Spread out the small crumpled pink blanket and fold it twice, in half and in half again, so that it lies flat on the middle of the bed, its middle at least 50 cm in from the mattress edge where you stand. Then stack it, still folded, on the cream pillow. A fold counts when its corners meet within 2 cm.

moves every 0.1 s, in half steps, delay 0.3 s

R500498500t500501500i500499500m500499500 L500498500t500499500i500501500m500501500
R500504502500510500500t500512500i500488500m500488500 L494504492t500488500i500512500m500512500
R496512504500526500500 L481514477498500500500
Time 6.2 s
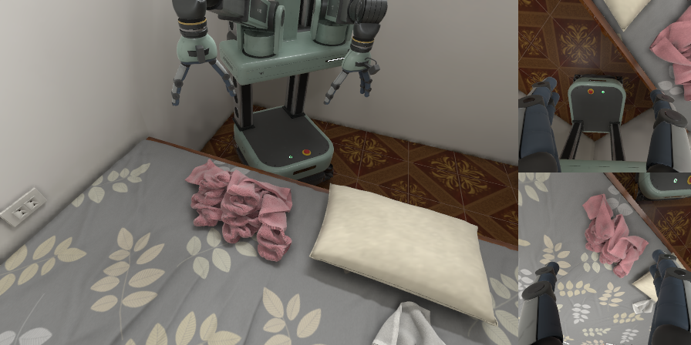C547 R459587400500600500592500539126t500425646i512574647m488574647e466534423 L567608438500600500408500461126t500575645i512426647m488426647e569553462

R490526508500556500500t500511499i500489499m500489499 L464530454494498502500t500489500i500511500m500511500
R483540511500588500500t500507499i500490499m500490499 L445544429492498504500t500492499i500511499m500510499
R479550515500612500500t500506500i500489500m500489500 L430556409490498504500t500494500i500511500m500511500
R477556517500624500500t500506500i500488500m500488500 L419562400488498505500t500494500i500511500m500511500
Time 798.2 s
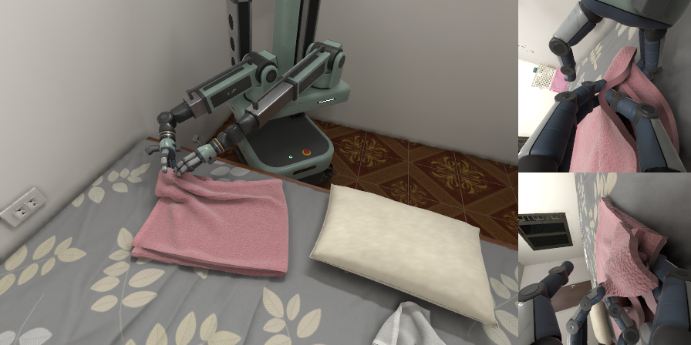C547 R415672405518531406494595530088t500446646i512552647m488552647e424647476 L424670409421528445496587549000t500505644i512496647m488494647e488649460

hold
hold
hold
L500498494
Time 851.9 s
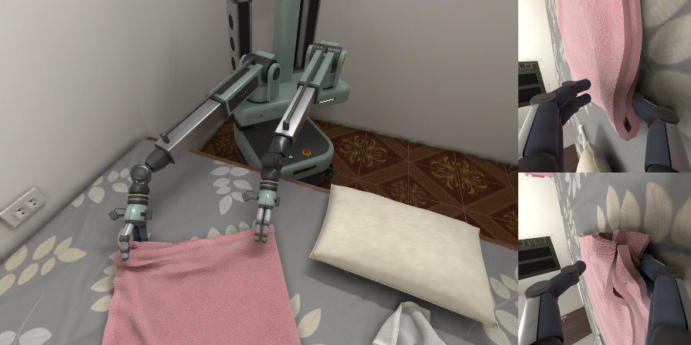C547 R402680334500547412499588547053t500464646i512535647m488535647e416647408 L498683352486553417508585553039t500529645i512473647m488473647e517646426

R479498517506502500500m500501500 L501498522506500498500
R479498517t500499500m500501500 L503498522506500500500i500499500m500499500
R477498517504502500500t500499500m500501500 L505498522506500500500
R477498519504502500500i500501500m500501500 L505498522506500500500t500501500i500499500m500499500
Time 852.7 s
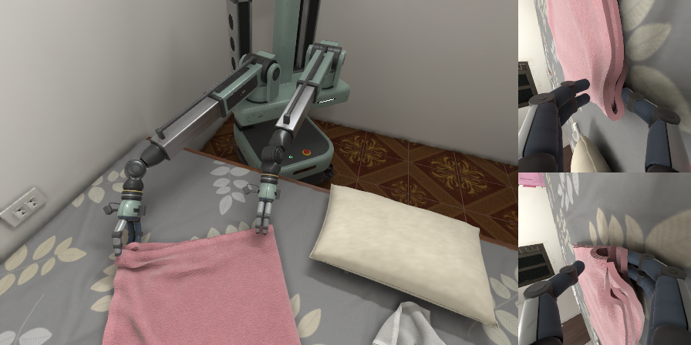C547 R395681339498553415502585553056t500463645i512536646m488536646e411645411 L499683359486559420509581558041t500530645i512471647m488471647e518644431

R491468514498496500500 L502468508502500500500
R495468514498494500500 L502472508
R496476510498496500500 L500480506
hold
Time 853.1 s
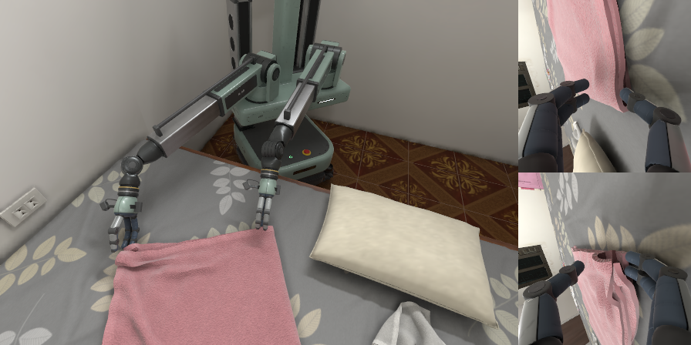C547 R392680342497554416501584554057t500462645i512537646m488537646e409643413 L499679361487560421509580559043t500530645i512471647m488471647e518640432

hold
L502496500
R502496500
hold
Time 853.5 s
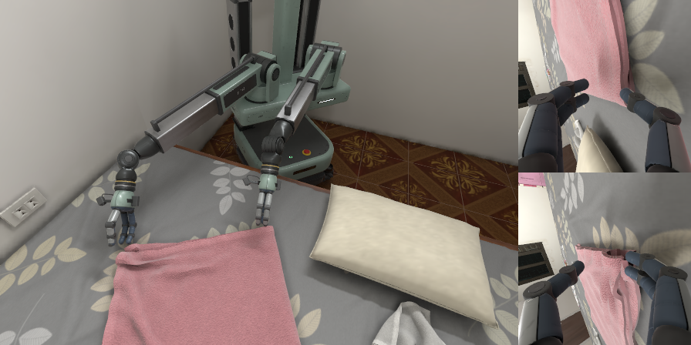C547 R391676344499553415500585553057t500462645i512537646m488537646e407640415 L499676363487561422510579560043t500530645i512470647m488470647e518637433

hold
hold
R500498498
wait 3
R539456516500508500500
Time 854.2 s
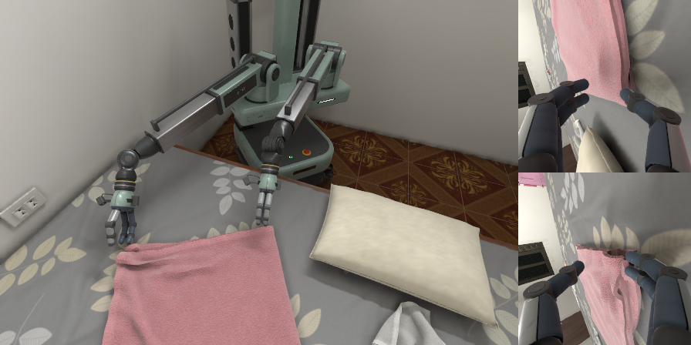C547 R391676344499553415500585553057t500462645i512537646m488537646e407640415 L499676362487561422510579560043t500530645i512470647m488470647e518636433

R571420529500514500500
R571422527
R539454516500508500500
hold
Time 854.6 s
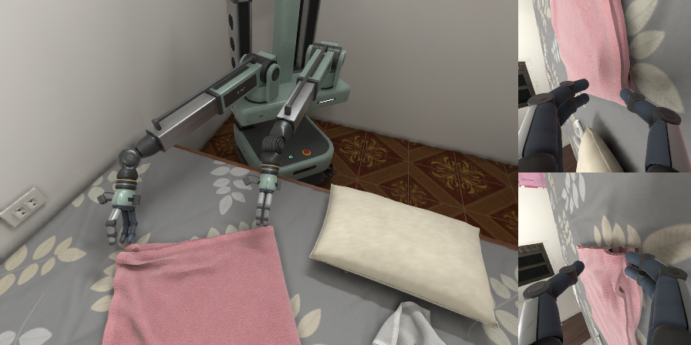C547 R396670346497553416502585553057t500462645i512537646m488537646e414636417 L499676362487561422510579560043t500530645i512470647m488470647e518637433

hold
hold
R502498500
hold
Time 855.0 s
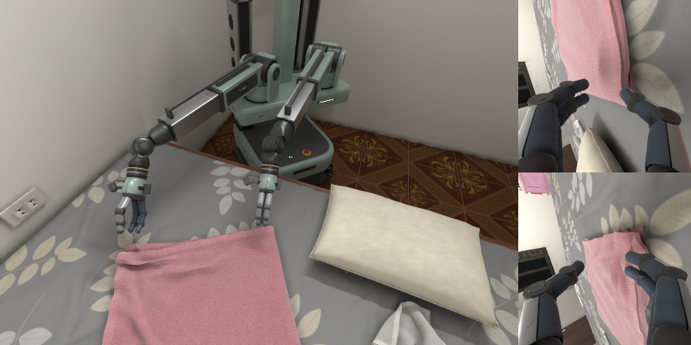C547 R401665347494553416504585553057t500462645i512537646m488537646e420631419 L499676362487561422510579560043t500530645i512470647m488470647e518637433

hold
R440488463486514503500t500488500i500512500m500512500
R387478433474528505500t500483500i500517500m500517500
R391480437476528503500t500484500
R438486465m500509500
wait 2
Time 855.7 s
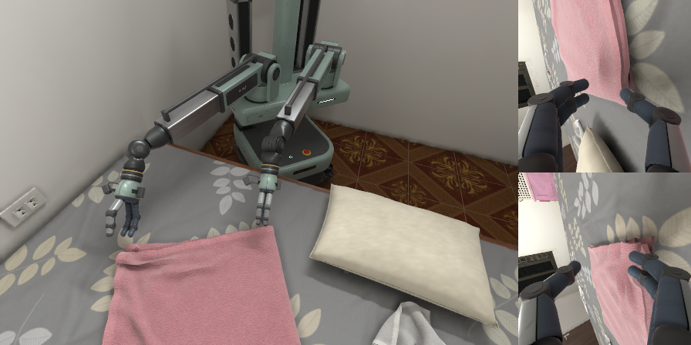C547 R393664342488548413506588548074t500454646i512545647m488545647e415633416 L499676362487561422510579560043t500530645i512470647m488470647e518637433

Ri500501500
hold
hold
hold
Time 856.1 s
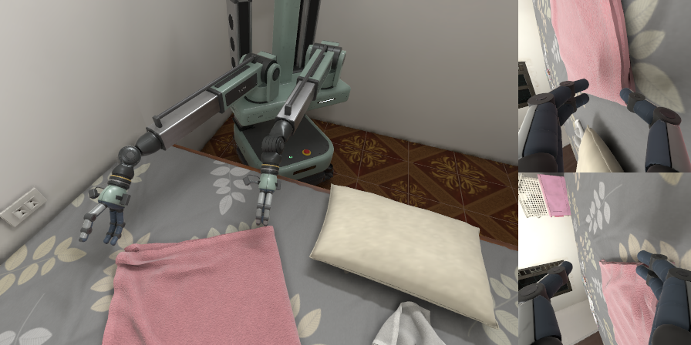C547 R385662338481543412509590542092t500445646i512554647m488554647e411634412 L499676362487561422510579560043t500530645i512470647m488470647e518636433

hold
Rt500497500i500503500m500503500
R500500494498502502500
R498502490t500495500i500505500m500506500
R497504486496504502500i500504500
R497504484496504500500t500495500i500505500m500505500
R497504484496506500500t500496500i500504500m500504500
R497504484496506500500t500496500i500505500m500504500
